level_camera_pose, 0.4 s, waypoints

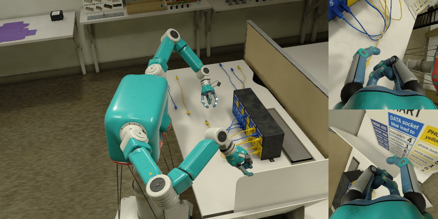R 278 990 951, 64 77 -10, -76 64 11, 0, tips 0 18 96, 19 0 123, 0 -16 69, -18 0 123. L 202 1156 1641, 13 61 -78, 10 -80 -60, 0, tips 0 -18 96, 18 0 123, 0 16 68, -19 0 123. Base. Camera 2014, -4 58 81, 100 7 0
R569748488564577490424564511000t500500500i500500500m500500500r500500500 L550789660513561422510420440000t500500500i500500500m500500500r500500500 B500500500

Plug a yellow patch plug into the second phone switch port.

Rt500506489m500499507 L535797693496571430495430429000t500495489m500500509
